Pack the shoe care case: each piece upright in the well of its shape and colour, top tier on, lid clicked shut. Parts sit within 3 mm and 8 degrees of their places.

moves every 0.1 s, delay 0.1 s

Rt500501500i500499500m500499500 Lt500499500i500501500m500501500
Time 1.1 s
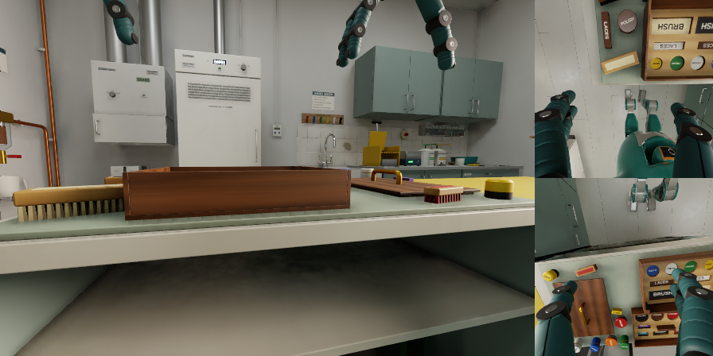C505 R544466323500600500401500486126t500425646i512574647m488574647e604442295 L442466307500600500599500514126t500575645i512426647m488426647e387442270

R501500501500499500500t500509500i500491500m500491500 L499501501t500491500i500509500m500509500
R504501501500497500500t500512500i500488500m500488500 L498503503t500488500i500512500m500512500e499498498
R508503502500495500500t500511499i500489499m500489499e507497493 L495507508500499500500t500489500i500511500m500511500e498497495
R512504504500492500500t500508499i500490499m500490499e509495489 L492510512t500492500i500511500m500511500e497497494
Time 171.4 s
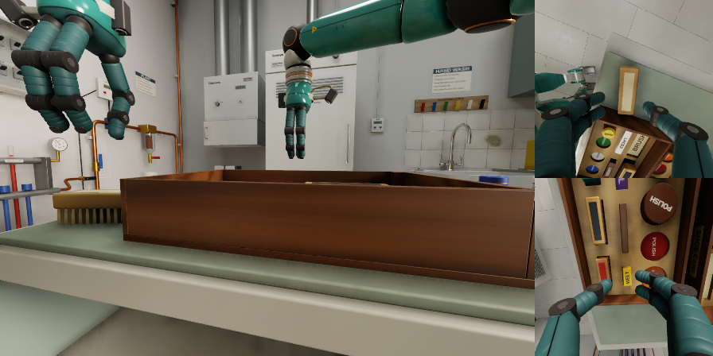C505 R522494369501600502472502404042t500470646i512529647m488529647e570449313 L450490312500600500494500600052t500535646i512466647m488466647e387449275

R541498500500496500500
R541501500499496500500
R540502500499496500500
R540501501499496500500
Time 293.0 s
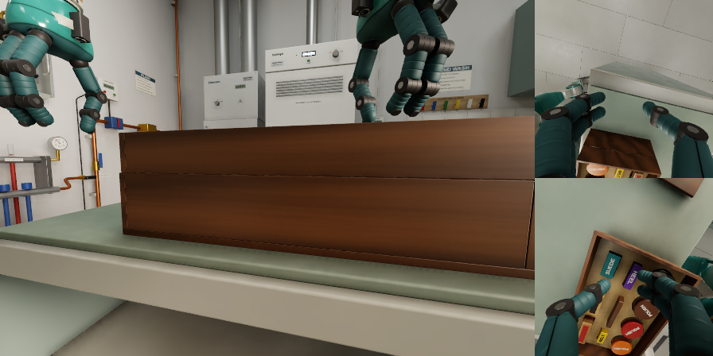C505 R539484313499600500527500404036t500473645i512526647m488526646e609440290 L430486323500600500505500600051t500535646i512467647m488467647e382451271

R533501500500483499500
R533501500500483499500
R534501500500483500500
R534502500500483500500
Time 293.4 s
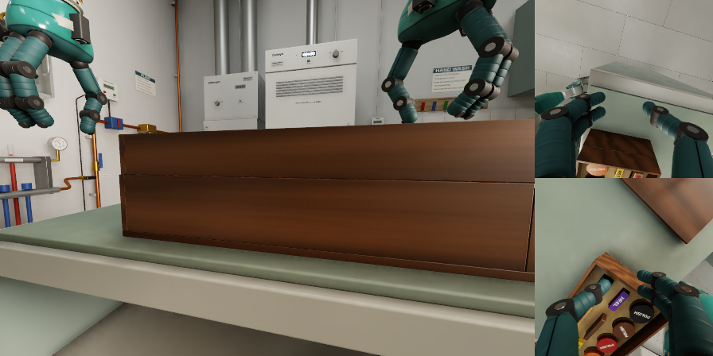C505 R554485313500600500551500414036t500473645i512526647m488526646e619444280 L430486323500600500505500600051t500535646i512467647m488467647e382452270

R533501500500483499500
R535502500500483499500
R538503500500484500500
R541504499500484500500
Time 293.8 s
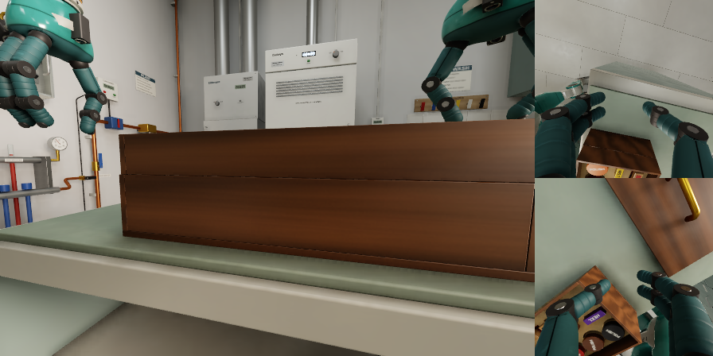C505 R570486313500600500571500430036t500473645i512526647m488526646e627447269 L430486323500600500505500600051t500535646i512467647m488467647e382452270

R540505498500484500500
R540506499500485500500
R540506500500485499500
R541505500500485499500
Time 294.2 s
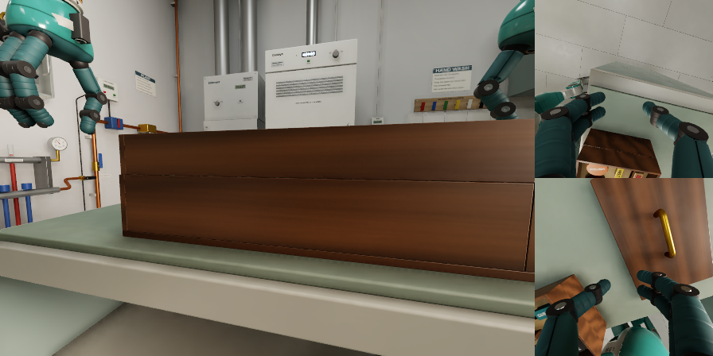C505 R588489313500600500586500448036t500473645i512526647m488526646e633449256 L430486323500600500505500600051t500535646i512467647m488467647e381452271

R540505499500485500500e507506477
R539506499500484500500
R538507500501484499500
R530513500500488499500
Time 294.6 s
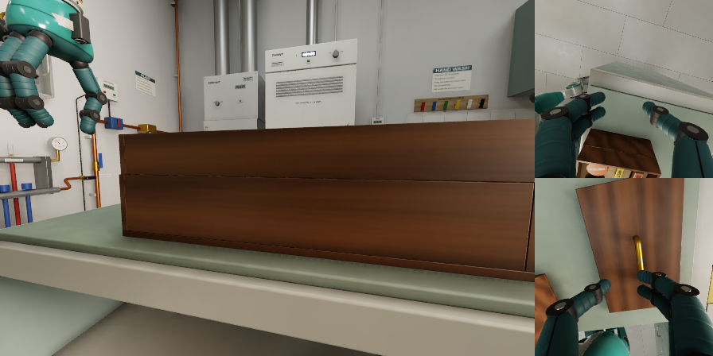C505 R605491312500600500595500470036t500473645i512526647m488526646e635451246 L430486323500600500505500600051t500535646i512467647m488467647e381452271

R517519501
R506519502
R501514501
R500508500
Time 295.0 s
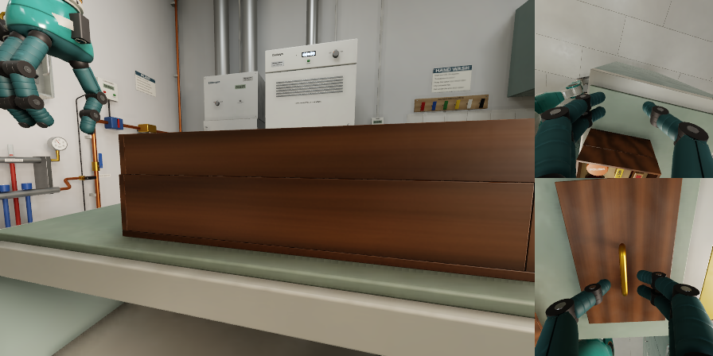C505 R610499313500600500597500474036t500473645i512526647m488526646e635451244 L430486323500600500505500600051t500535646i512467647m488467647e381452271

hold
hold
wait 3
R499500501
hold
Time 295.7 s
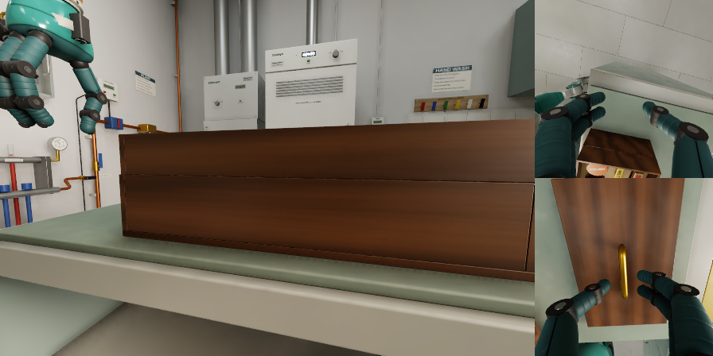C505 R610499313500600500597500474036t500473645i512526647m488526646e635451243 L430486323500600500505500600051t500535646i512467647m488467647e382452271

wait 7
R500501500t500505500i500495500m500495500
R501502500
R501504500t500501500i500499500m500499500
R501505500t500506499i500495499m500496499
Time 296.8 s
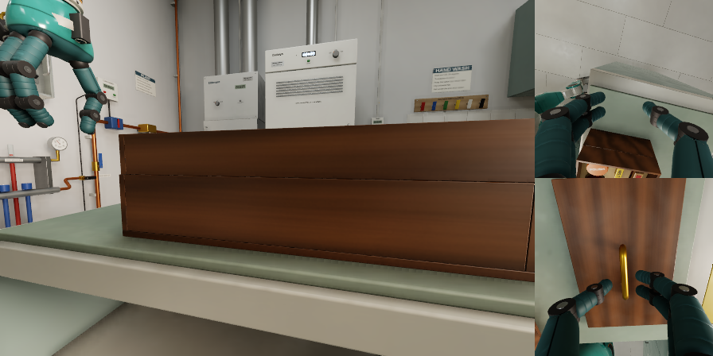C505 R610500313500600500597500474029t500477645i512522647m488522646e635451243 L430486323500600500505500600051t500535646i512467647m488467647e382452271

R500505499500499500500t500501500i500499500m500499500
R500505499t500506498i500495499m500496499
R501506500t500499501i500501501m500500501
R501506500t500498501
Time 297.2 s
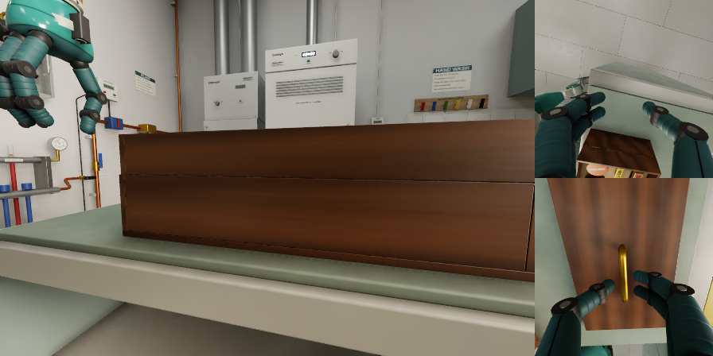C505 R610502313500600500597500475022t500481644i512519646m488520646e635451243 L430486323500600500505500600051t500535646i512467647m488467647e382452271

R500505500i500502500
R500505500
R500506500
R500505500
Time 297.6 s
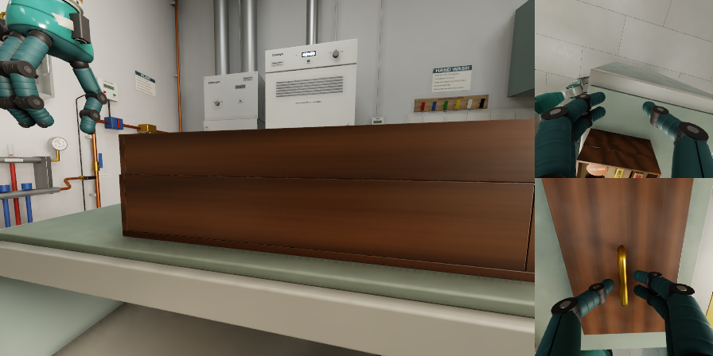C505 R610505313500600500597500475026t500478646i512521646m488521647e635451243 L430486323500600500505500600051t500535646i512467647m488467647e382452271

R500504500
hold
R500501500
hold
